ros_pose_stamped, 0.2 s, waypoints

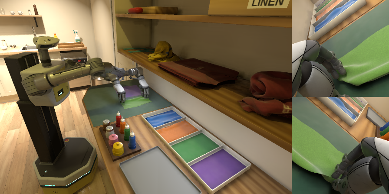R 572 103 28, 3 -4 -100, 58 -81 5, 0, tips 18 45 134, 25 60 136, 7 58 135, -11 47 60. L 753 210 29, 4 -4 -100, -59 81 -5, 41, tips 14 -22 134, 25 -79 135, 7 -80 135, -11 -43 71. Base. Camera 796 -1111 699, -2 89 -46, 100 3 2
right_pose: {position: {x: 0.5718, y: 0.1026, z: 0.0277}, orientation: {x: 0.952, y: 0.305, z: 0.006, w: 0.025}}
right_gripper: {position: 0.0000}
right_thumb: {thumb_x: 0.0177, thumb_y: 0.0450, thumb_z: 0.1337}
right_index: {index_x: 0.0254, index_y: 0.0596, index_z: 0.1356}
right_middle: {middle_x: 0.0069, middle_y: 0.0581, middle_z: 0.1345}
right_ring: {ring_x: -0.0107, ring_y: 0.0466, ring_z: 0.0600}
left_pose: {position: {x: 0.7531, y: 0.2095, z: 0.0287}, orientation: {x: -0.310, y: 0.950, z: -0.024, w: 0.012}}
left_gripper: {position: 0.0410}
left_thumb: {thumb_x: 0.0139, thumb_y: -0.0223, thumb_z: 0.1342}
left_index: {index_x: 0.0254, index_y: -0.0793, index_z: 0.1351}
left_middle: {middle_x: 0.0070, middle_y: -0.0797, middle_z: 0.1351}
left_ring: {ring_x: -0.0108, ring_y: -0.0434, ring_z: 0.0708}
base: {forward: 0.0000, left: 0.0000, turn_left: 0.000}

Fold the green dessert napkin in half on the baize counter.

right_pose: {position: {x: 0.5719, y: 0.1026, z: 0.0275}, orientation: {x: 0.952, y: 0.305, z: 0.007, w: 0.025}}
right_thumb: {thumb_x: 0.0186, thumb_y: 0.0597, thumb_z: 0.1285}
right_index: {index_x: 0.0235, index_y: 0.0507, index_z: 0.1323}
right_middle: {middle_x: 0.0063, middle_y: 0.0511, middle_z: 0.1311}
right_ring: {ring_x: -0.0106, ring_y: 0.0457, ring_z: 0.0604}
left_pose: {position: {x: 0.7552, y: 0.2094, z: 0.0393}, orientation: {x: -0.310, y: 0.950, z: -0.024, w: 0.011}}
left_gripper: {position: 0.0439}
left_thumb: {thumb_x: 0.0136, thumb_y: -0.0208, thumb_z: 0.1341}
left_index: {index_x: 0.0249, index_y: -0.0808, index_z: 0.1345}
left_middle: {middle_x: 0.0068, middle_y: -0.0805, middle_z: 0.1349}
left_ring: {ring_x: -0.0108, ring_y: -0.0434, ring_z: 0.0704}
